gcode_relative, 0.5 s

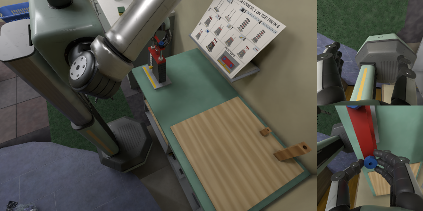R 426 92 1154, 2 -6 -100, 99 -15 3, 27, tips 0 -22 145, 23 16 145, 0 23 147, -23 17 146. L -22 364 471, -17 -12 -98, 96 -25 -13, 126, tips 0 76 145, 23 -74 147, 0 -74 147, -23 -74 147. Base. Camera 95 -561 1701, 23 45 -86, 91 -42 2

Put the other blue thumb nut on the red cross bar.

T1 G91 G1 X2.9 Y1.4 Z0.6 A0.0 B-0.1 C-48.5 S12.3
T1 M100 (thumb) 0.0 -1.0 0.8
T1 M100 (middle) 0.0 1.1 0.3
